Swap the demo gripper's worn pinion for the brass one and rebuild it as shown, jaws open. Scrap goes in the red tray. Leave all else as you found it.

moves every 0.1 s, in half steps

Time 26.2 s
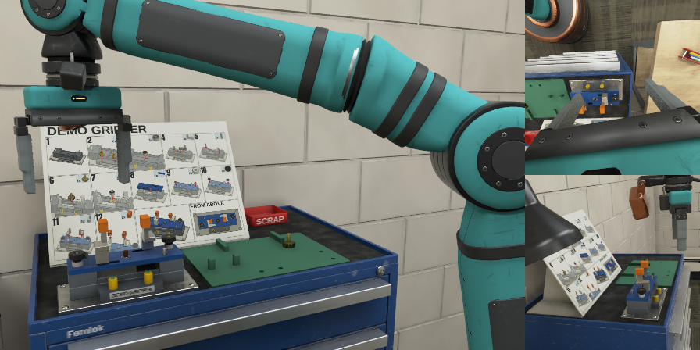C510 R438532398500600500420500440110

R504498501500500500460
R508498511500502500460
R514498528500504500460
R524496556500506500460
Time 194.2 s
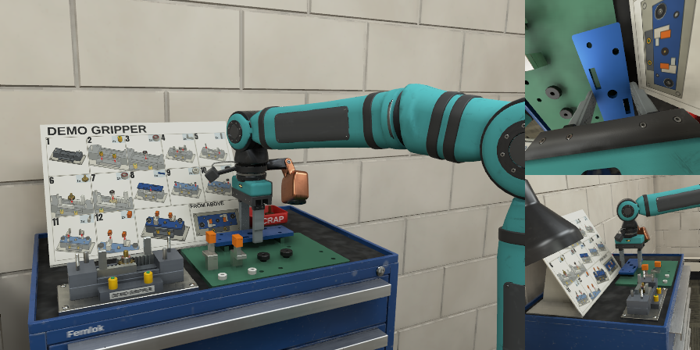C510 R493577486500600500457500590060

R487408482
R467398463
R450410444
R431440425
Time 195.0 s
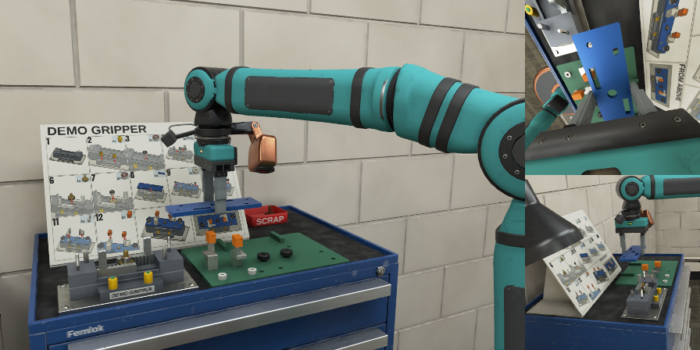C510 R473557465501600500457500590060

R415500408
R415498408
R415498408
R417498406
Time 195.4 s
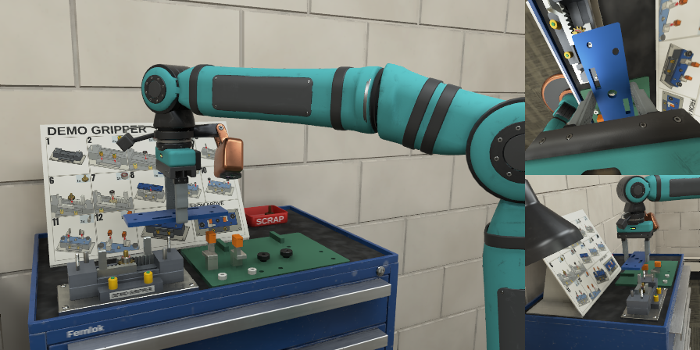C510 R458557449501600500457500590060

R417502408
R426510418
R436520429
R460524455
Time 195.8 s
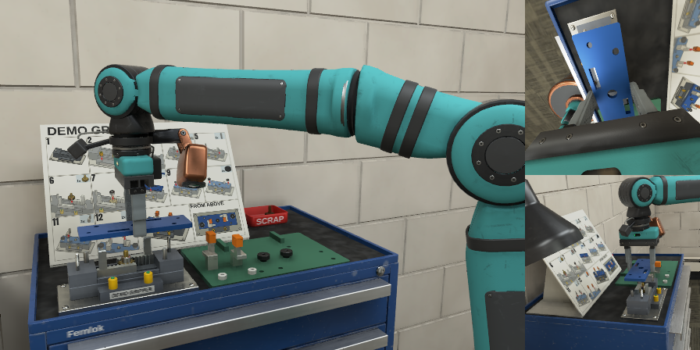C510 R444559434501600500457500590060

R483518479
R499508496500500502500
R504502499
hold
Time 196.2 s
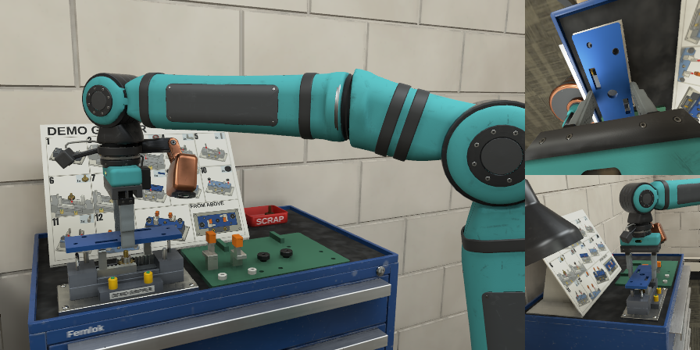C510 R441562431500600500457500590060

hold
R502496500
hold
hold
R504496501
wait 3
R504498501
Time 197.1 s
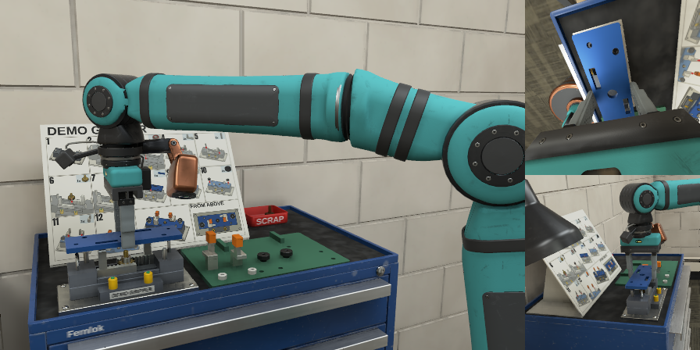C510 R441562431500600500457500590060

R504500501
R504508501
R502516500
R502522498
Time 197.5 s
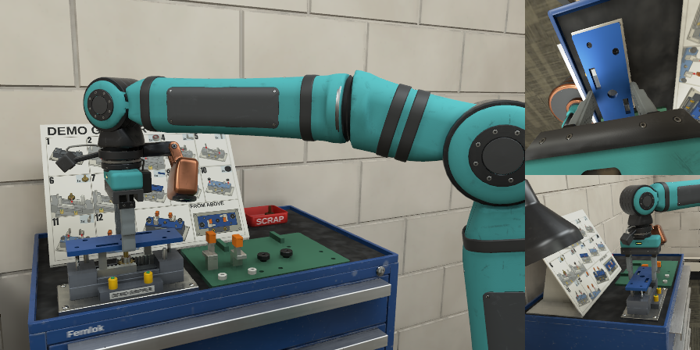C510 R441564431500600500457500590060

R502522498
R504514499
hold
hold
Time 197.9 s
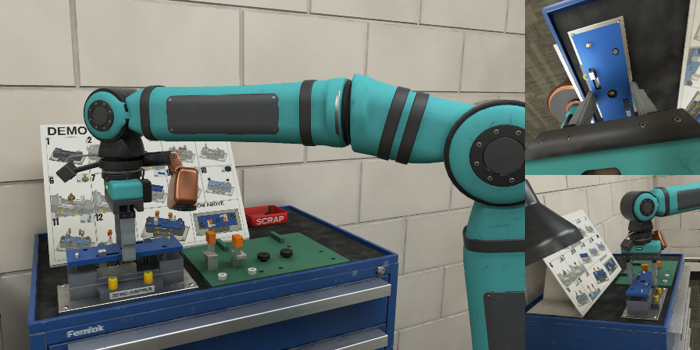C510 R441567431500600500457500590060

R502496500
R502496500
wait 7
R502500500
R502504500
R502508500
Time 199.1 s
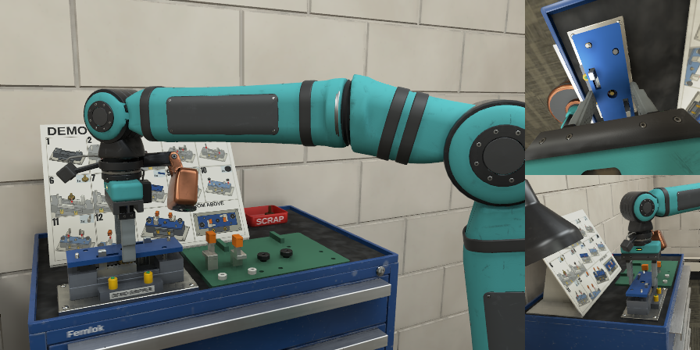C510 R441568431500600500456500590060

R504510501
R504512499
R504512499
R502514498
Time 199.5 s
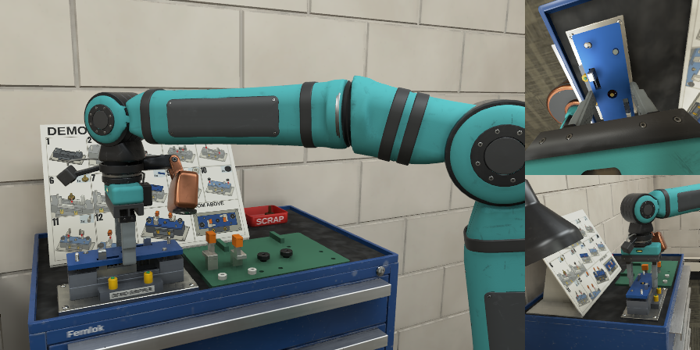C510 R441569431500600500457500590060

hold
hold
R504498501500500500514
R502498500500500500505
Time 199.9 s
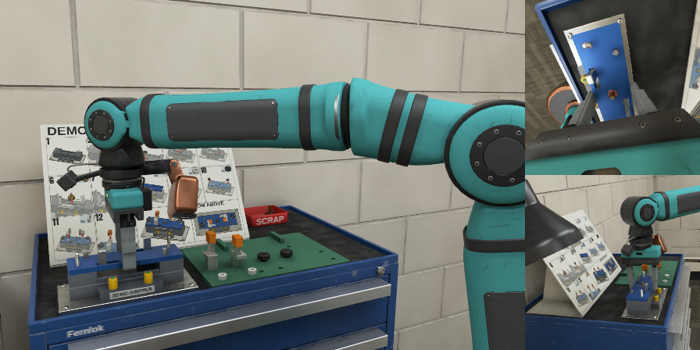C510 R441571431500600500457500590068

hold
hold
hold
hold
R504478501
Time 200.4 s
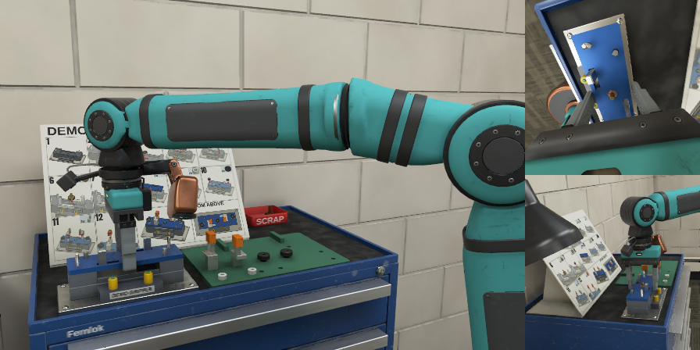C510 R441571431500600500457500590065

R506460501500498500500
R514438502500484500500
R528432504500466500500
R559440513500444502500
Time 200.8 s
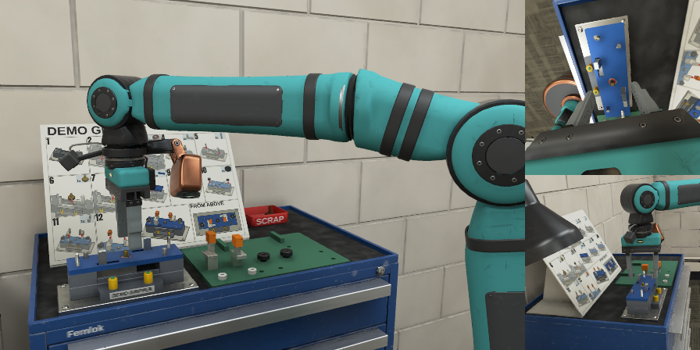C510 R444561432500600500445500584065

R590458520500430502500
R613476527500422500500
R621488529502420500500
R621496529502418500500
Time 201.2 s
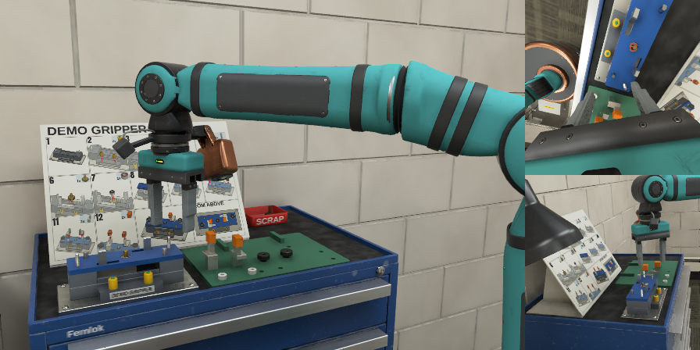C510 R463557437500600500413500549065

R623500529500418500500
R623504527500418500500
R619514528500420500500
R608536525502420500500
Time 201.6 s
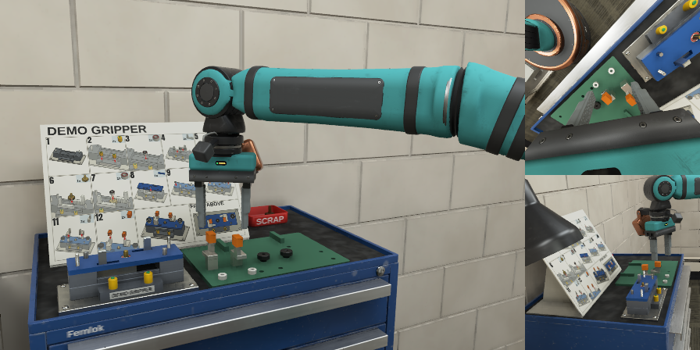C510 R484559442499600499400499500065

R592560522502420498500
R563574514502430498500
R535574507502444498500
R514558502502468500500
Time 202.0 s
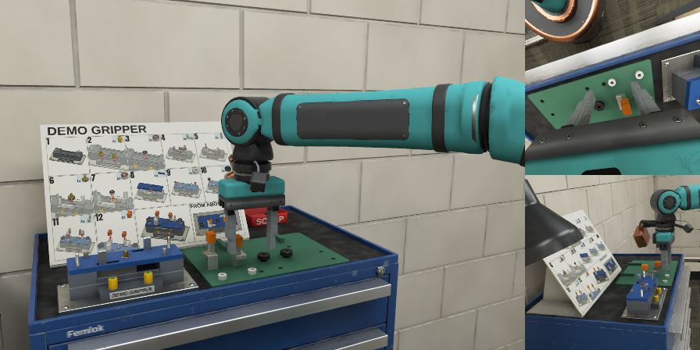C510 R495572444500600500409500459065

R504540499500486500500
R502520498
hold
hold
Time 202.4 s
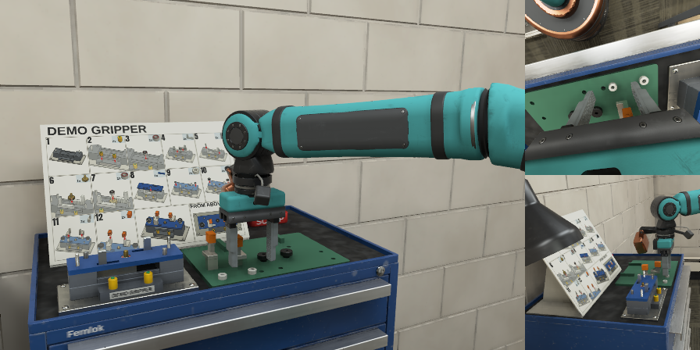C510 R495576444500600500410500457065

hold
hold
hold
hold
R501498496
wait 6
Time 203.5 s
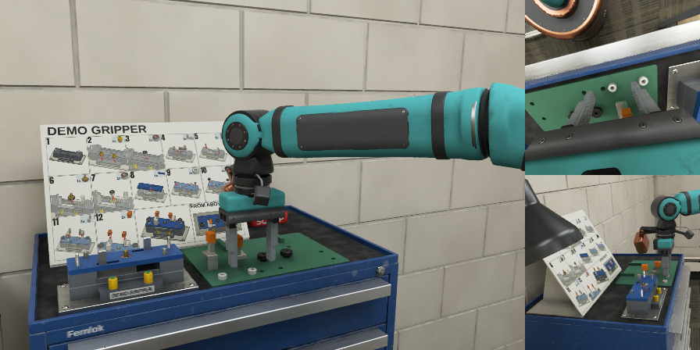C510 R495576444500600500410500457065

R502504500500500500462
R502510500
R502520500
R502526498
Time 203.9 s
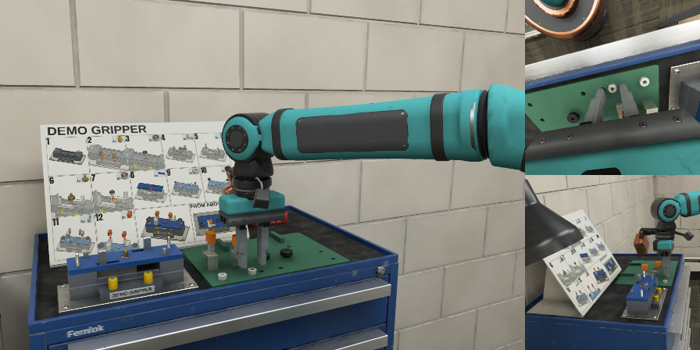C510 R495578444500600500410500457027

R502520498
hold
hold
hold
R502498498502500500473
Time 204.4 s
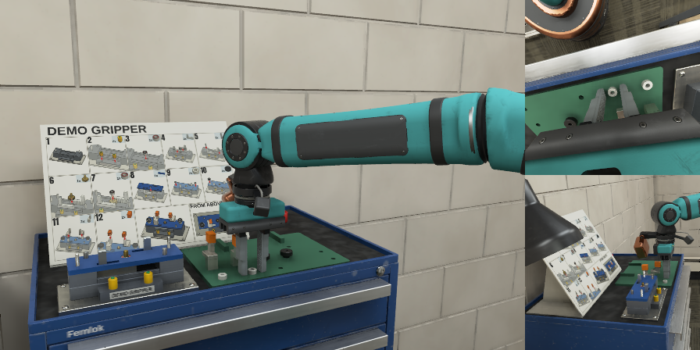C510 R495581444500600500410500457027

hold
hold
hold
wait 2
R502486498
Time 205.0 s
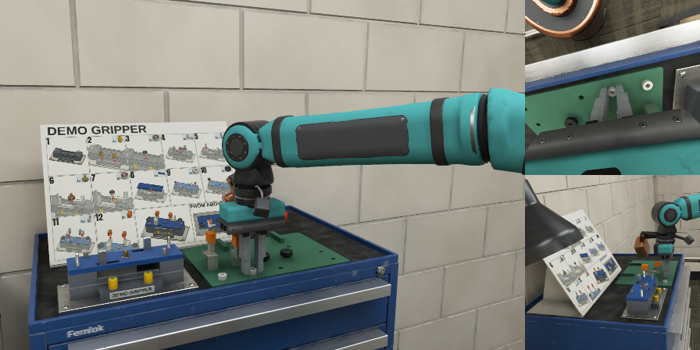C510 R495581444500600500410500457015

R500470498
R494438497
R485408494
R464396486
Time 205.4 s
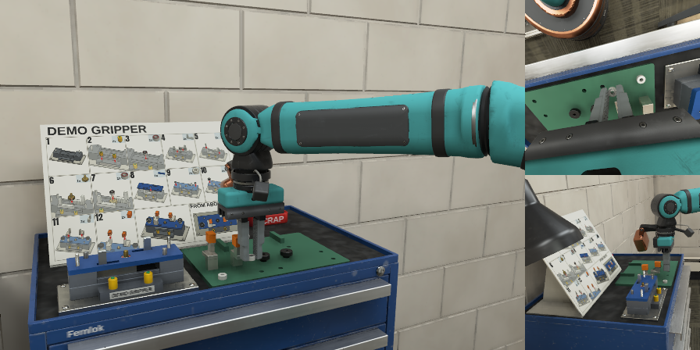C510 R494572444500600501410500457015

R441404477
R414432469
R397460462
R385482458
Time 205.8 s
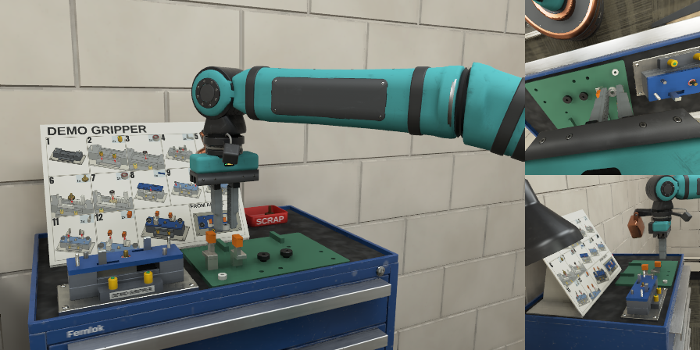C510 R480558439500600501410501457015

R381492455
R381498455498500502500
R383500456
R383500458
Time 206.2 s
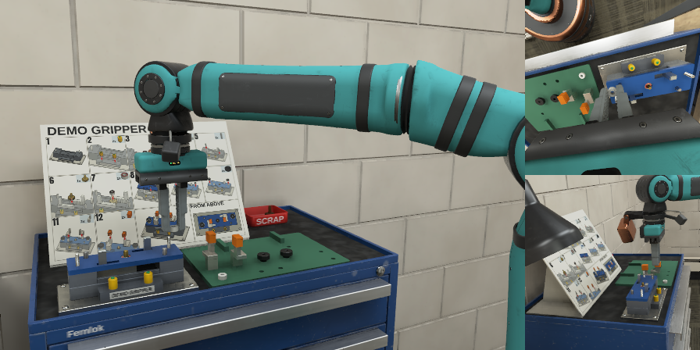C510 R459557432501600500410501457015

R383500458
R383498458
R385500458
R395508462
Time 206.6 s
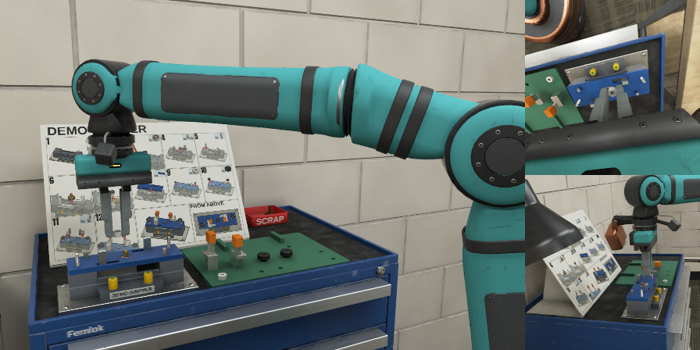C510 R437557424500600500410501457015

R412518466
R445522477
R477518490
hold
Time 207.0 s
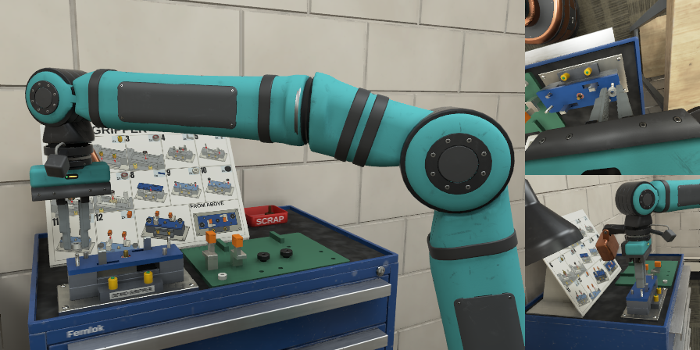C510 R425561420501600500410500457015

hold
hold
hold
R502498498
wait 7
R504496501
hold
hold
hold
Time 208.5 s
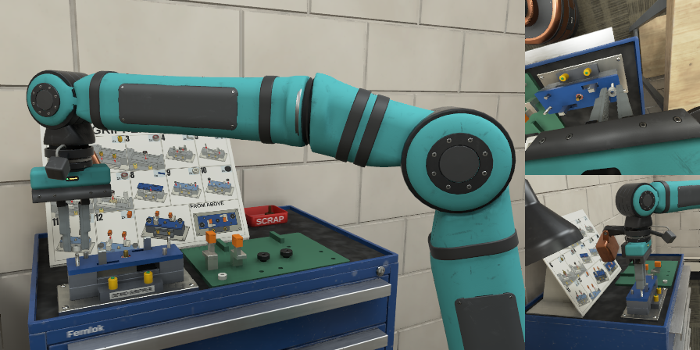C510 R425561420500600500410500457015

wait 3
R504500501
R504502501
R504508501
R502514498
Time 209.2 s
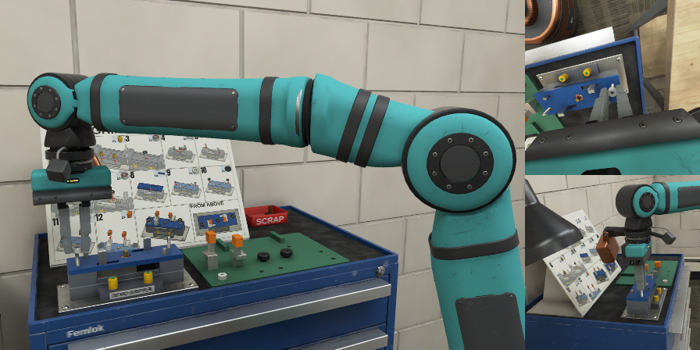C510 R425563420500600500410500457015

R502518498
R502520498
R502520500
R504518501
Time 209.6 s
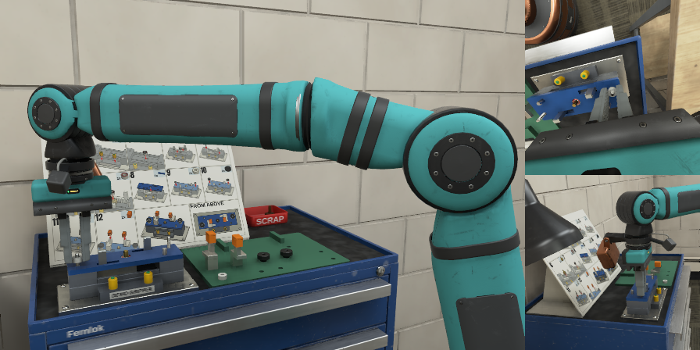C510 R425567420500600500410500457015

R504512501
hold
hold
R502498498500500500514
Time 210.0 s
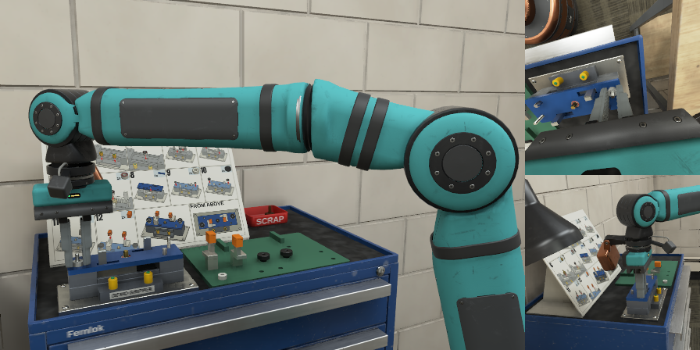C510 R425568420500600500410500457017

R502498498500500500512
hold
hold
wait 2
R502478500
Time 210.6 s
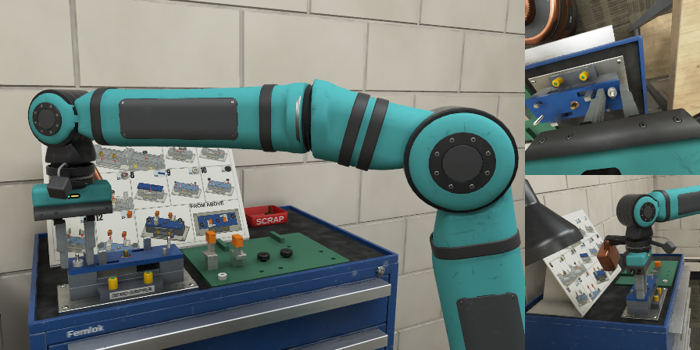C510 R425568420500600500410500457027

R504458501
R514442504
R531442509
R564456518
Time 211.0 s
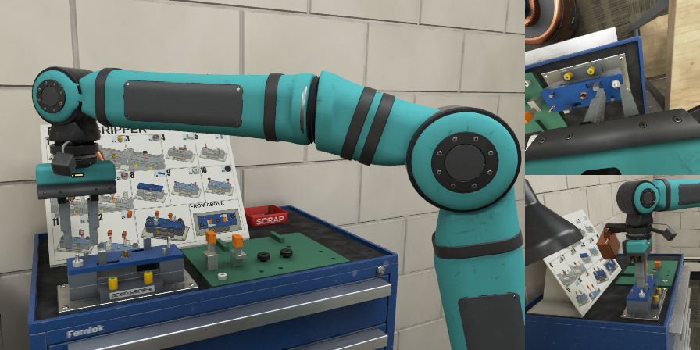C510 R428559421500600500410500457027

R597474529
R620488537
R626494538
R626498538
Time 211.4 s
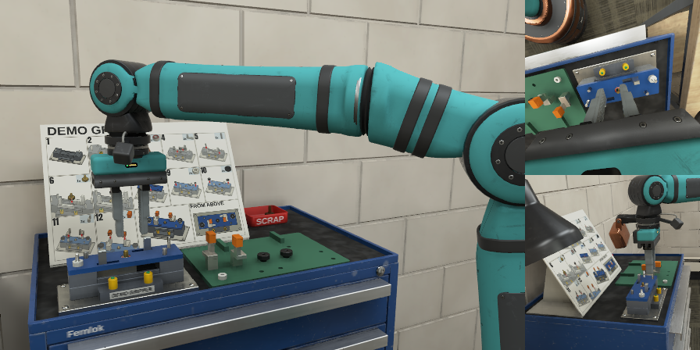C510 R448557427500600499410500457027

R624498537
R626502538
R624508537
R614532536
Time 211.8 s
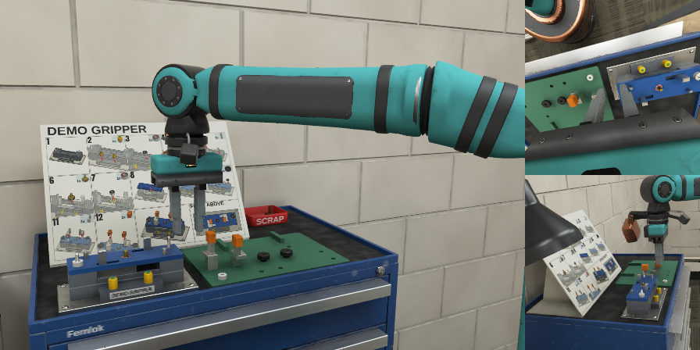C510 R470559434500600499410499457027

R598556531
R570574521
R541578510
R518564503
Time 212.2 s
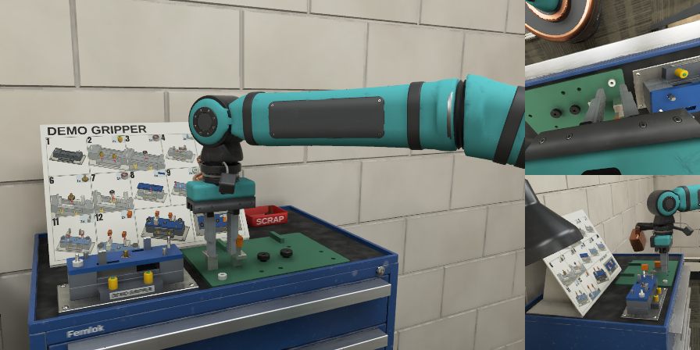C510 R482572438500600499410500457027

R506544501
R502520500
hold
hold
